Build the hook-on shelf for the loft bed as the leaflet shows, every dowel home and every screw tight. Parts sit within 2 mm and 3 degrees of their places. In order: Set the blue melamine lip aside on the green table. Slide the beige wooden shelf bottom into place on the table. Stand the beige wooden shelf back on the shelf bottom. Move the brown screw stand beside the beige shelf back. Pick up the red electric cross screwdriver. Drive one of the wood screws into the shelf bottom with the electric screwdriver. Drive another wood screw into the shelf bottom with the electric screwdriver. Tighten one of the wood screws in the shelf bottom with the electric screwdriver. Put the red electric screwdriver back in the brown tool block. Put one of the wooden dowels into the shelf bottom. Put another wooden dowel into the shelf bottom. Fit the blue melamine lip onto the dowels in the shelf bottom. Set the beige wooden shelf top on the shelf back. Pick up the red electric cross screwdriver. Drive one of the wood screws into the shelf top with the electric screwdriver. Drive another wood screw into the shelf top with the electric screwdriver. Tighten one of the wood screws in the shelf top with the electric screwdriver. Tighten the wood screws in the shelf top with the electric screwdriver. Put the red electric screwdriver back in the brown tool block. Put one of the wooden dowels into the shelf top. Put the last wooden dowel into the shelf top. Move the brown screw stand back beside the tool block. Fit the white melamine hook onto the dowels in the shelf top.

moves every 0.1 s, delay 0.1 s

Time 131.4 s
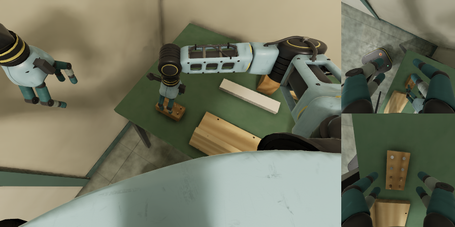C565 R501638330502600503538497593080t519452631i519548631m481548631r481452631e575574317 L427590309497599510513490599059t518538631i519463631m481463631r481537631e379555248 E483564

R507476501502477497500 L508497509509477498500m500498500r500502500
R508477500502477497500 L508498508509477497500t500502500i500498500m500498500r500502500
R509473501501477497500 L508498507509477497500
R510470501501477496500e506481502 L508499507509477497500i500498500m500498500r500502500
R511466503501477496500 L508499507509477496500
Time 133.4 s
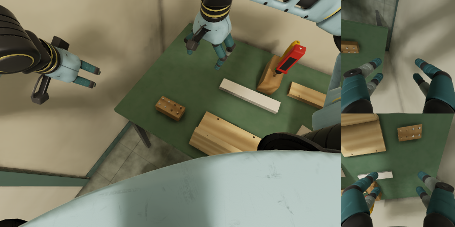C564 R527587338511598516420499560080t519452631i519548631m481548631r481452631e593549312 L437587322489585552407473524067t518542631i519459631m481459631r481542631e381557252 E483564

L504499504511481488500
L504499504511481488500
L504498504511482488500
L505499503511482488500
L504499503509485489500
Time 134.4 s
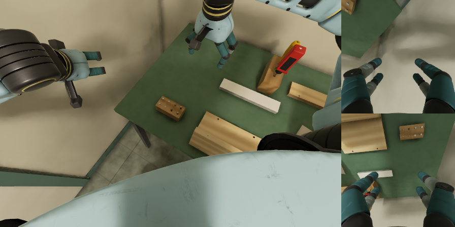C564 R528586338512598517419500559080t519452631i519548631m481548631r481452631e594549311 L440587325485574566402499478067t518542631i519459631m481459631r481542631e382563254 E483564

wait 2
B499498497
B497494490
B493487478
B489480465
B486474453
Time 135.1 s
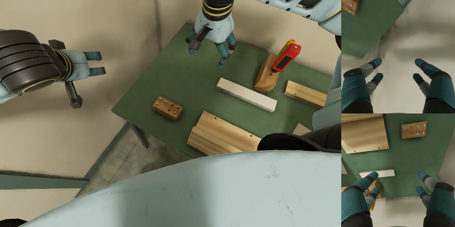C565 R528586338513598517419501559080t519452631i519548631m481548631r481452631e595549311 L440587325485574566402499479067t518542631i519459631m481459631r481542631e384563254 E483564

B483468443
B479463435
B476459428
L501499498500500500500 B474457422
B473455418
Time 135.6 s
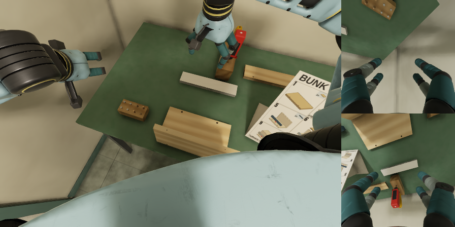C565 R528587338513598516419501559080t519452631i519548631m481548631r481452631e594549310 L440587325485574566402499479067t518542631i519459631m481459631r481542631e383563253 E483564

L501499498 B473453417
B473453417
B474455419
B475458423
B477461430
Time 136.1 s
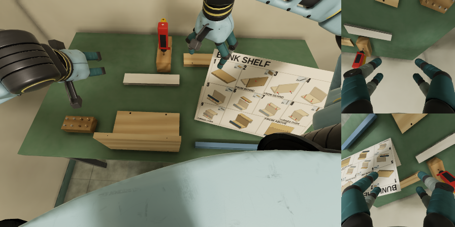C565 R528587338512598516419500559080t519452631i519548631m481548631r481452631e593549310 L439587325485574565402499479067t518542631i519459631m481459631r481542631e382563253 E483564

B479465437
B483470447
B487475457
B491482469
B494489481
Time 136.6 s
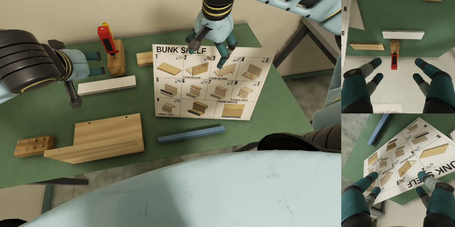C564 R527587338512598517419500559080t519452631i519548631m481548631r481452631e594549311 L439586325485574566402499479067t518542631i519459631m481459631r481542631e382563255 E483564

hold
hold
hold
hold
hold
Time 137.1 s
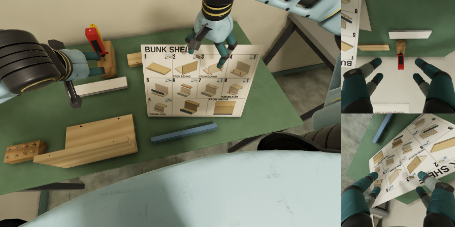C564 R528586338513598517419500559080t519452631i519548631m481548631r481452631e594549311 L439587325485574566402499479067t518542631i519459631m481459631r481542631e382563254 E483564

hold
hold
hold
L496503510
L492507523
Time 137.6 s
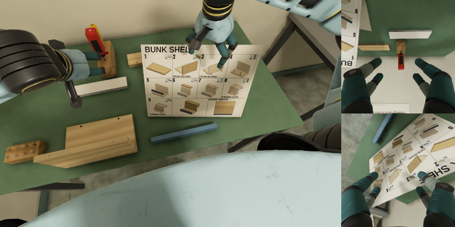C564 R528586338512598517419500559080t519452631i519548631m481548631r481452631e594549311 L440587325485574566402499479067t518542631i519459631m481459631r481542631e382563254 E483564

L487512540
L482516552
L479518560
L478519563
L479519563
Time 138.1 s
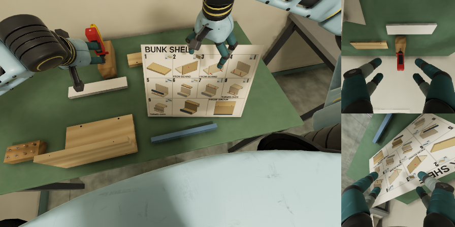C564 R528586338512598517419500559080t519452631i519548631m481548631r481452631e594549311 L434592342485575565402499478067t518542631i519459631m481459631r481542631e385565258 E483564

L480518563
L481517563
L482517561e527501528
L484515553
L487513542
